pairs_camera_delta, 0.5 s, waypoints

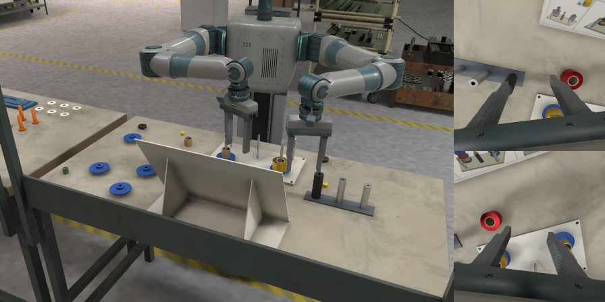R 35 -21 1382, -1 88 48, -67 -36 64, 72. L 239 48 1282, -2 88 48, -100 -4 3, 80. Base. Camera 787, 2 -87 -48

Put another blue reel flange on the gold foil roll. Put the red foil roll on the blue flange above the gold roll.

R: position x=-165 y=+35 z=-22 rotation rx=-0.1 ry=-1.7 rz=-0.4 grip=-24 | L: position x=-115 y=+29 z=+71 rotation rx=+0.1 ry=-0.1 rz=+0.2 | base forward=+0 left=+0 turn_left=+0.0
